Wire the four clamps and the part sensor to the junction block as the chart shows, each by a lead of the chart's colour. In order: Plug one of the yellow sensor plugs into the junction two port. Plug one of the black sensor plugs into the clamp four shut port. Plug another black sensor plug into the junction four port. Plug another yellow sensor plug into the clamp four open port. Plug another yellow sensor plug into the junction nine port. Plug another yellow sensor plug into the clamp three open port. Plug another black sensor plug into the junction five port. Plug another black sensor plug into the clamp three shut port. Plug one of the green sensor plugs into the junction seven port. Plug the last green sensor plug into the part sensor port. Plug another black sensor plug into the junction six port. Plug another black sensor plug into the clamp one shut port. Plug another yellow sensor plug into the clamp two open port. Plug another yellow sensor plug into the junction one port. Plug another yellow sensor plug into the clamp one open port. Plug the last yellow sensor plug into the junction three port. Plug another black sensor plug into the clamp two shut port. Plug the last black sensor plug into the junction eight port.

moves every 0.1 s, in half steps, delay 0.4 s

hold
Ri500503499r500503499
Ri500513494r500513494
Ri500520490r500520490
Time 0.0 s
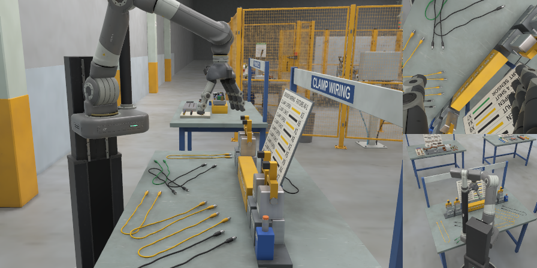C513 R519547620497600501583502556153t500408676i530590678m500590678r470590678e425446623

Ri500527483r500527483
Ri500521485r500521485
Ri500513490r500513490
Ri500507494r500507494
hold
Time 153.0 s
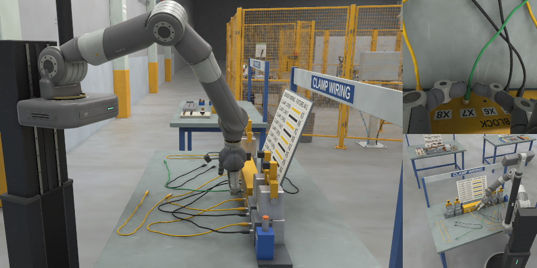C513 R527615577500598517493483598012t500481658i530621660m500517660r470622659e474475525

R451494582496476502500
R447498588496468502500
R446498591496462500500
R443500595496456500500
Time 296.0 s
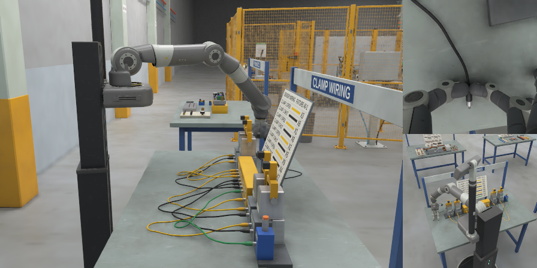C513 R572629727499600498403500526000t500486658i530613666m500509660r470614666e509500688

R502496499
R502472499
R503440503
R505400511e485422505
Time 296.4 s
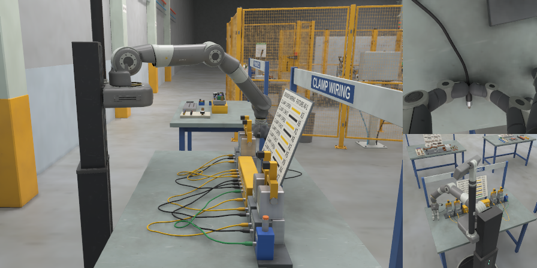C513 R572629727499600498403500526000t500486658i530612667m500509660r470614666e509500688

R503372518t500503499m500495497e478410505
R503358523t500504499i500496502m500494497r500501499e475410502
R502356525t500504498i500493504m500493496r500499500
R504356529499508503500t500505498i500493504
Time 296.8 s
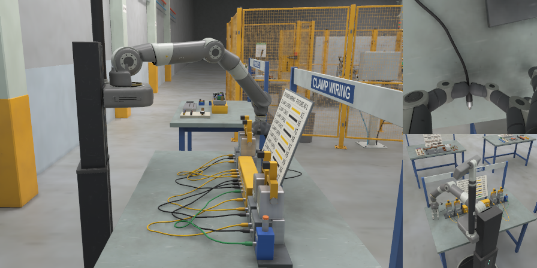C513 R573620727501600497403502526000t500486657i530607670m500508660r470611668e508489688

R503356532499516503500i500493504m500492495r500501499
R499354533499524503500i500495503r500503498
R494354531499530503500i500496502r500503498
R486356532500536500500
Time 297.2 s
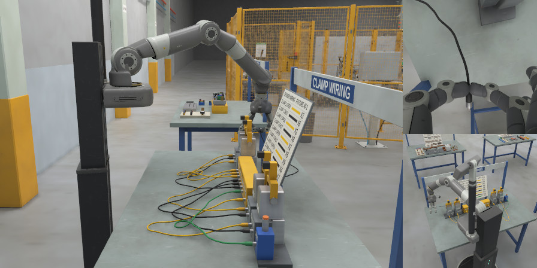C513 R574589732502600497404502526000t500487658i530603672m500508660r470607671e501470688

R478360534500540500500
R459364535499542503500
R442372536499546503500
R415390535499548503500
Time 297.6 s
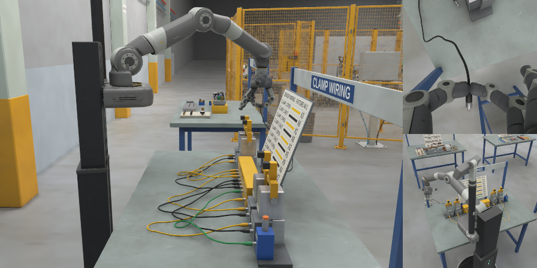C513 R574557739501600497411502545000t500487658i530597676m500508660r470605672e493456690

R392408527499546503500
R374430522499546503500i500499500
R363450516499546503500e399424487
R356468515499544503500
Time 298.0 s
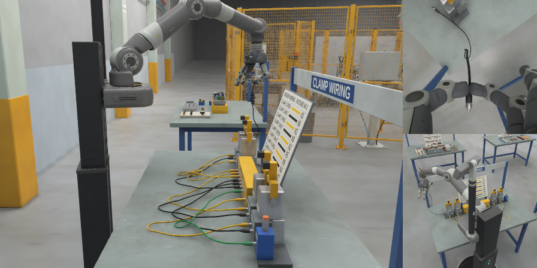C513 R564528747500600497431502572000t500487658i530596676m500508660r470605672e481442692

R352478512499542503500
R353488507499538503500
R366494503499532503500
R420498502499518503500
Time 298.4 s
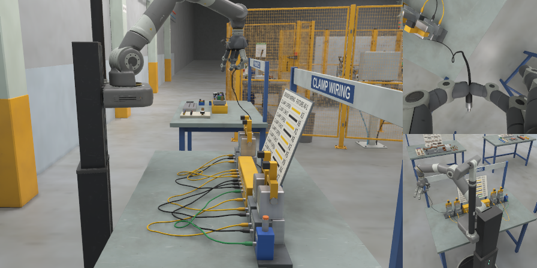C513 R537514752499600498460502591000t500487658i530595676m500508660r470605672e459425689

R476500500499506503500
hold
Rt500503499m500494497
Rt500502499i500504498m500496498r500506496
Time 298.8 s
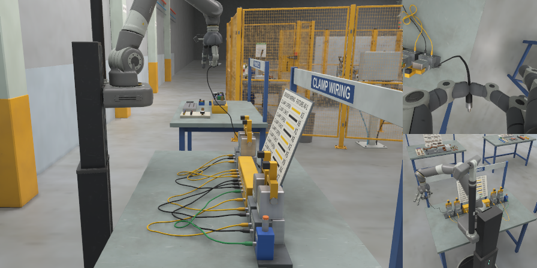C513 R507512754499600498485501599000t500487658i530595676m500508660r470605672e443417682

Ri500508497r500507495
R499500503i500509496r500508494
R499500503i500507496r500507495
hold
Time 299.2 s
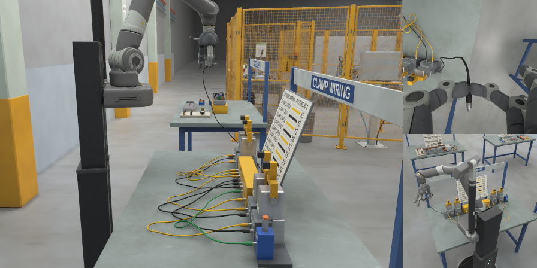C513 R507512754498600498486502599000t500487658i530595676m500508660r470605672e443417682

hold
hold
Ri500502499r500505496
hold
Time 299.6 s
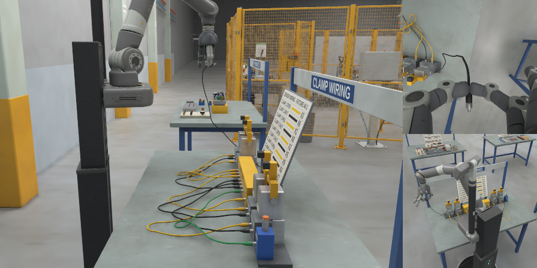C513 R506512754497600498486502599000t500487658i530604671m500509660r470609670e443417682

R471500499500504500500
R412502499500514500500
R366504497500516500500i500499501m500495497r500504497
R349510494t500503498i500497502m500494497r500503498
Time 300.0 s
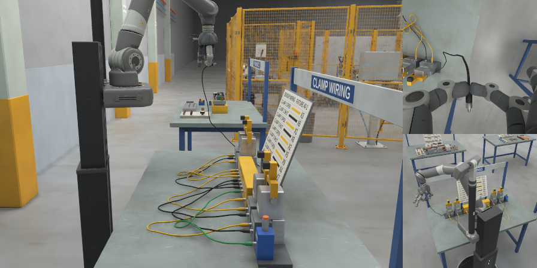C513 R506512754498600498486502599000t500487658i530607670m500509660r470610669e443417682

R357522486500502500500t500504498i500494503m500493496r500501499
R371540473i500494503r500499500
R398560457i500493503m500492495r500498501
R442584438t500505497i500494503r500494504
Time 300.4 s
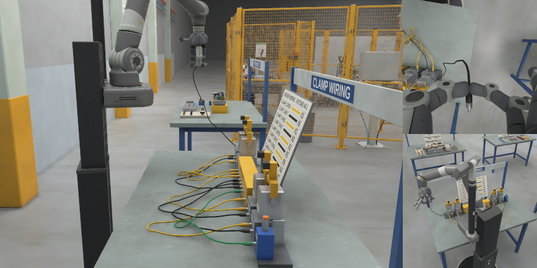C513 R485513754498600498494501600000t500487658i530607670m500508660r470610669e432412674

R491600423i500495503r500492505
R531604417r500494504
R557600414
R567596412
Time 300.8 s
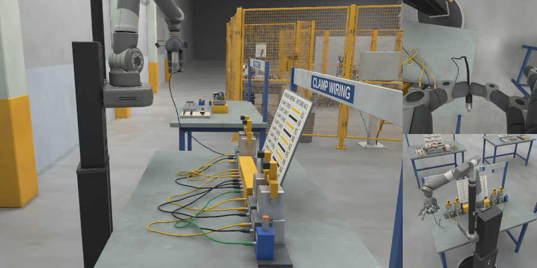C513 R460524747498600498495501600000t500487658i530599674m500508660r470609669e424410666

R571594412
R571592412i500499500r500501499
R569588409
R567586403
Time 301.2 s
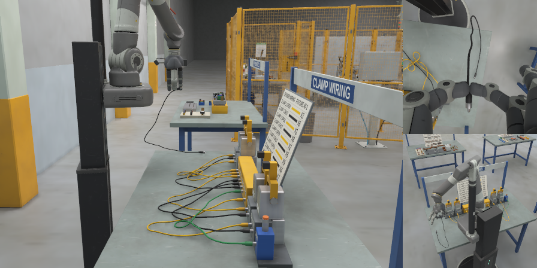C513 R467547729497600498495502600000t500487658i530596676m500508660r470603673e430411670

R559582405502500499500r500498501e585534520
R549572418506500499500e581534506
R544562426508500499500e586534487
R539556435508500499500r500497501e585534465
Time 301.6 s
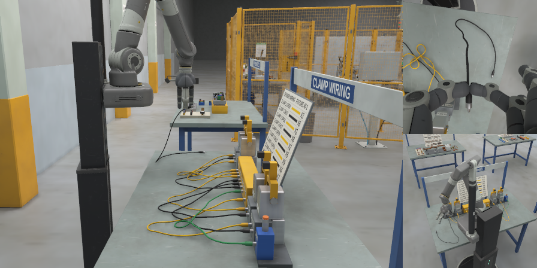C513 R482568709496600498495501600000t500487658i530594676m500508660r470603673e447417676

R534548444509500500500e578534449
R530542450510500502500e570532435
R529540450512500502500r500496501e565534428
R529542450512500502500e560540422
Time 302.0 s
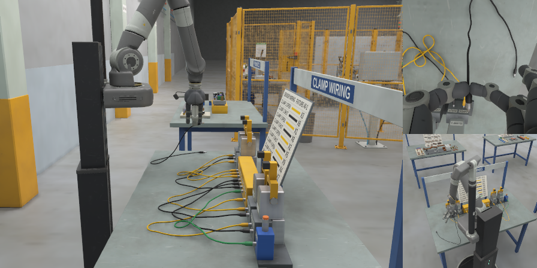C513 R492583691496600503495497600000t500487658i530594676m500508660r470601674e466425674

R535546445512500503500e561548408
R542552440514500503500e558556398
R547556438514500503500
R558566433512500503500
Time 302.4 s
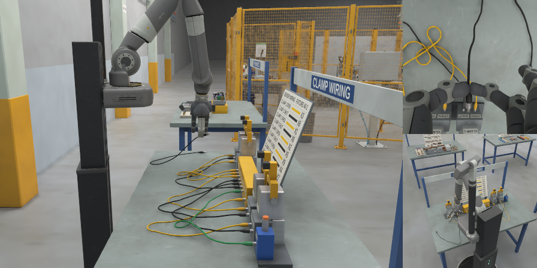C513 R499593679494599511495489599000t500487658i530595676m500508660r470596675e481433659

R570576435510500502500
R566564452
R552542475
R527520493
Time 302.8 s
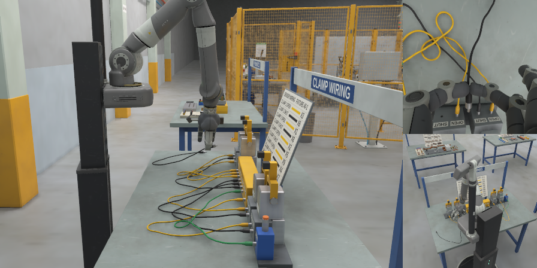C513 R508605666491597520495479598000t500487658i530595676m500508660r470595676e493447638

hold
R500500500
R500500500501500497500
hold
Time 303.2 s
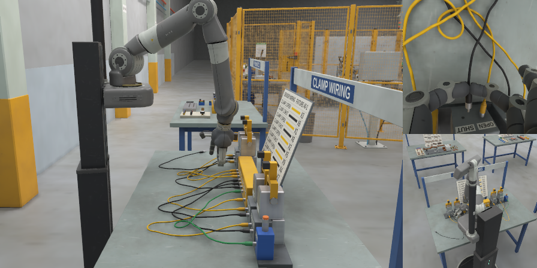C513 R521617657490597524495476597000t500487658i530595676m500508660r470595676e500459633

hold
hold
hold
hold
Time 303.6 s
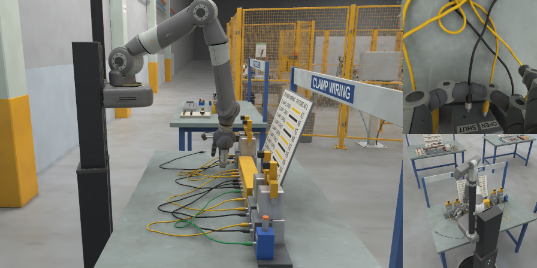C513 R522618657491597524495476597000t500487658i530595676m500508660r470595676e500459632

R502500499
hold
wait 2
R502500499t500508496i500503499m500487492r500503499
R506504499t500512493m500481487
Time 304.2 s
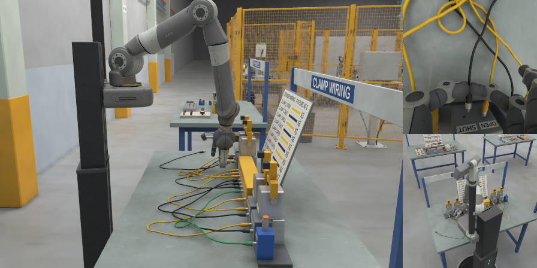C513 R522617657491597524495476597000t500487658i530595676m500508660r470595676e500459632

R508506499t500512492i500501499m500480486r500501500
R510506498t500512492i500499500m500479486r500498501
R510504498500498500500i500498501
R511504500r500498501
R511506500
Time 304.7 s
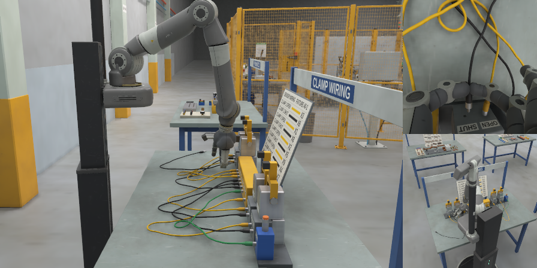C513 R523618657491597524495476597000t500488658i530597675m500508660r470598675e500460632

R510506498
R508504499
R507502501
R507502501
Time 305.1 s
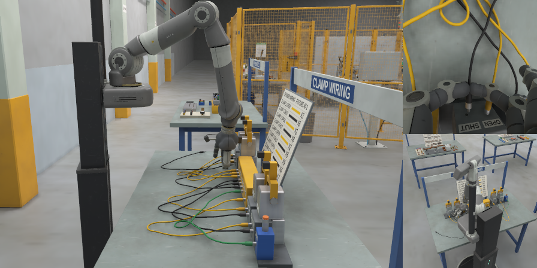C513 R525620656491597524494476597000t500488658i530595676m500508660r470595676e501462632

R509502500
R506502499
R506502499
hold
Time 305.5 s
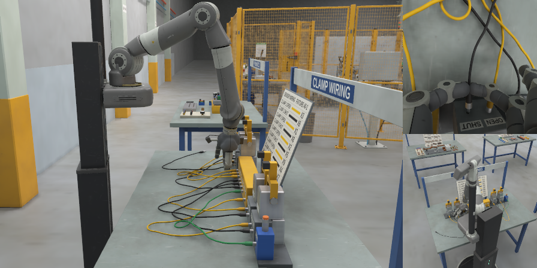C513 R527620656491597524494475597000t500488658i530595676m500508660r470596676e502463632

R505500502497500499500
R505496502498502496500
R505492502499502492500
R503490503499502492500
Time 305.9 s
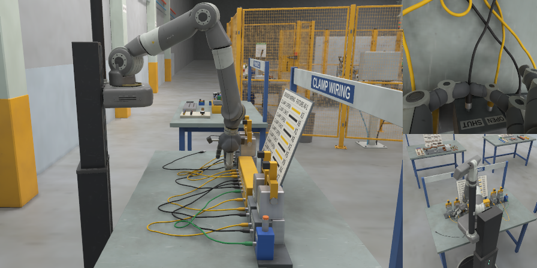C513 R528620656491596525494475597000t500488658i530595676m500508660r470597675e502463632

R505488502499502492500
R505488502500502491500
R507490501500502491500t500514491m500478485r500499500
R511492500
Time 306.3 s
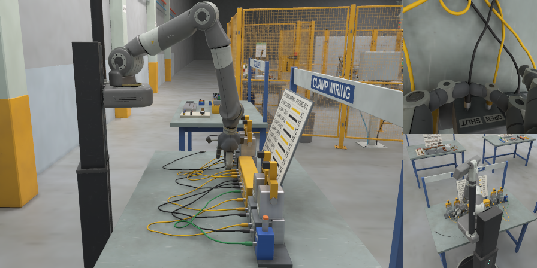C513 R528619656495597524494476597000t500487658i530595676m500508661r470595676e501462630

R513494501
R517496499
R521496498
R523494497
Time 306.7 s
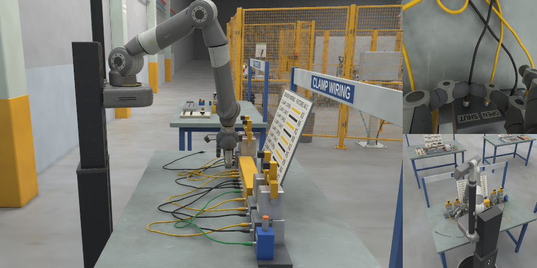C513 R528618657499597524494476597000t500487659i530595676m500508661r470594676e499460627

R519494498
hold
hold
R513496499
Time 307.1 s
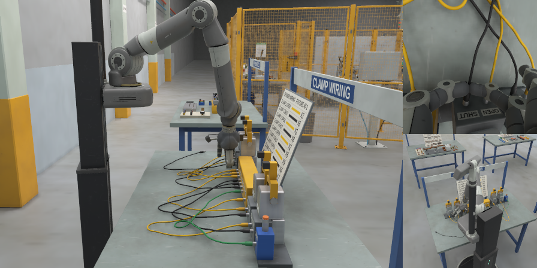C513 R529618657499597525494475597000t500487659i530595676m500508661r470594676e500461628

R508496499
R506496498
R502498499
hold
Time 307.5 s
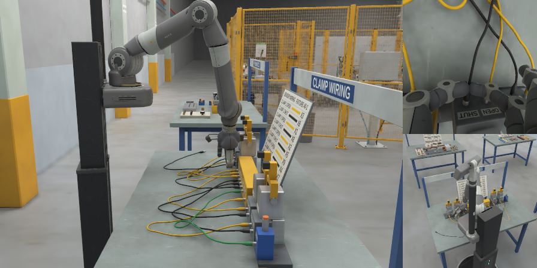C513 R529618657499597525494475597000t500487659i530595676m500508661r470594676e500461628

hold
Rt500514491i500501499m500480486r500502499
R504496498500502500500t500508494i500511494m500489492r500512495
Rt500499498i500517491m500502497r500523487
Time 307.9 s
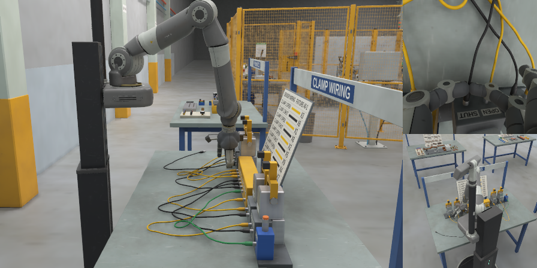C513 R529618657500597524494476597000t500487659i530595676m500508661r470594676e499460627

Rt500495499i500522486m500508499r500521486
Rt500494500i500518487m500509500r500518486
R498496501t500495499i500513490
R489478505m500502500
R478456514t500499500
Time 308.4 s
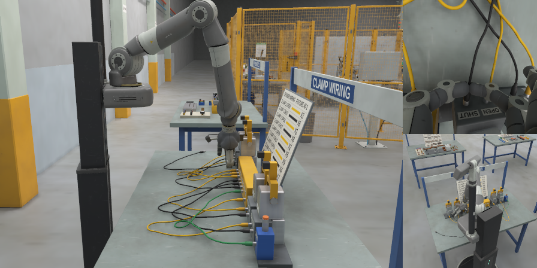C513 R529618657499597524495476597000t500486658i530608669m500509659r470611668e499460628

R465442539496500500500
R460440563491500500500t500497500m500503500
R466456572487498501500
R471474569484498503500t500498500
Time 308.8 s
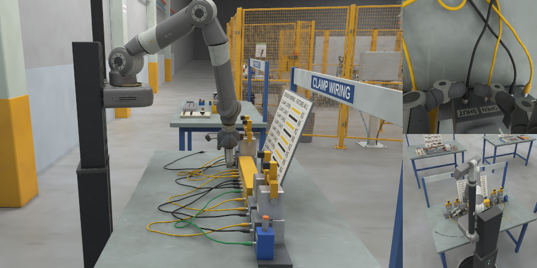C513 R528614658500597524495476597013t500481657i530624657m500517660r470624657e496455628

R479482566484496503500e485474620
R482486564484492503500e481482613
R481492563484490503500e476490615
R481494567485490500500e469494614
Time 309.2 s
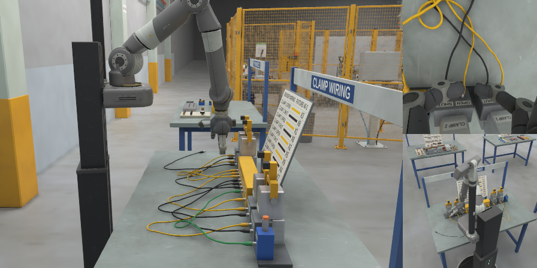C513 R520603671500599517494483598017t500479658i530625657m500519660r470625657e492443649

R479494583485484500500e463498610
R474496601487478499500e462504604
R470502607493476499500e465508591
R470508607498476501500e468512577
